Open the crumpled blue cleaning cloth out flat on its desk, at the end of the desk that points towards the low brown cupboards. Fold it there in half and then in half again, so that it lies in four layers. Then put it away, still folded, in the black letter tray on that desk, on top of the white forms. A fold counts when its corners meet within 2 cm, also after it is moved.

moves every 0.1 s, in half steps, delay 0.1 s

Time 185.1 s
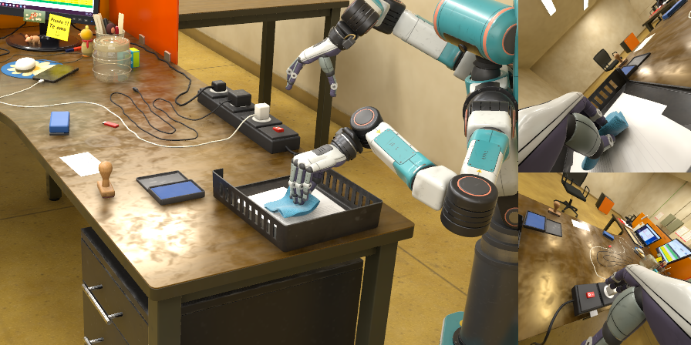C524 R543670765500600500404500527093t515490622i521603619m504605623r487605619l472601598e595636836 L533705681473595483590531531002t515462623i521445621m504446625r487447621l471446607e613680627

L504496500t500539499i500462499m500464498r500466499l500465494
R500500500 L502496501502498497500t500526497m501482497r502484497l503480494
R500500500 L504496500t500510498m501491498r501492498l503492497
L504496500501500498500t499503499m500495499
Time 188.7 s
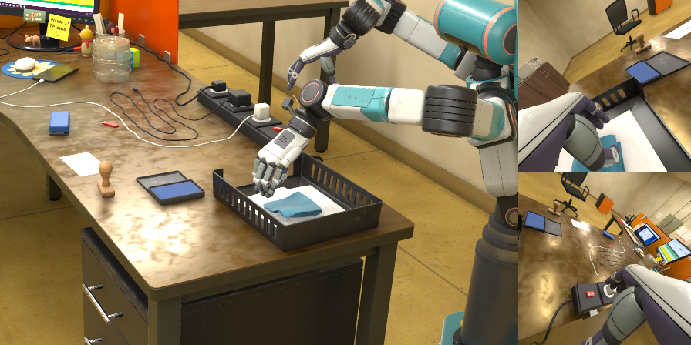C524 R544670765500600500404500527093t515490622i521603619m504605623r487605619l472601598e596636836 L516701682492599511574498567036t516479622i521427623m504429623r487428619l472421607e599636639

R500498500 L497518498t499499500i500501500m500500499l501500500
L498518499t500497500i500501500l500501500
L497520501t500493499i500502500m500501500
L497518501t500498500i500499500m500499501
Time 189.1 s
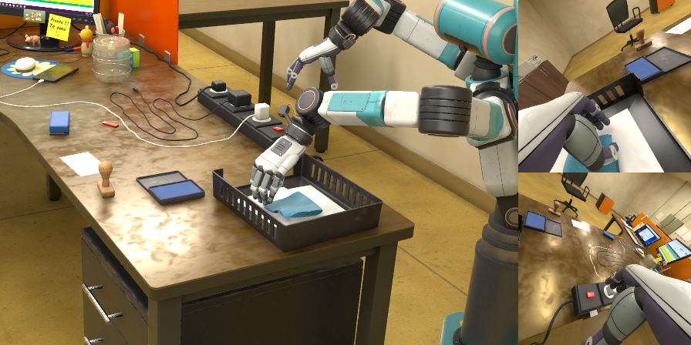C524 R543670765500600500404500527093t515490622i521603619m504605623r487605619l472601598e595636836 L515704682492599511574498568033t515478622i521430623m504430622r487429619l473424607e598637640

L499510502
hold
hold
hold
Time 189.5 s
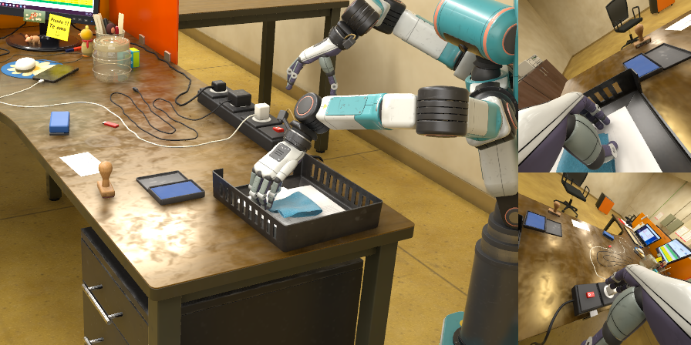C524 R543670765500600500404500527093t515490622i521603619m504605623r487605619l472601598e595636836 L515707682492599510574499567031t515475622i521429623m504429623r487429619l472426608e597637640

L503500499496502507500
L504500500490502512500
hold
hold
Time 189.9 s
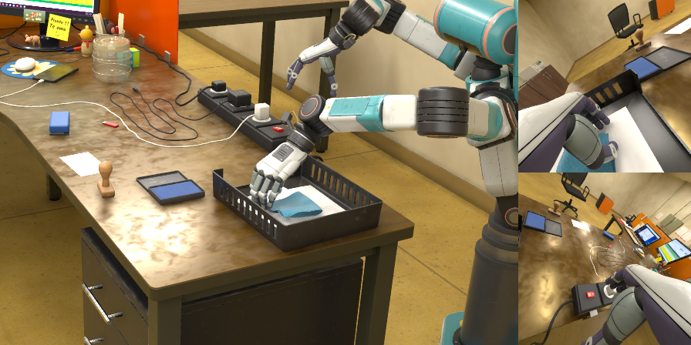C524 R543670765500600500404500527093t515490622i521603619m504605623r487605619l472601598e595636836 L515707682487599506574506567031t515475622i521429623m504429623r487429619l472426608e597637640

hold
L502500497498500503500
L502500497495500504500
hold
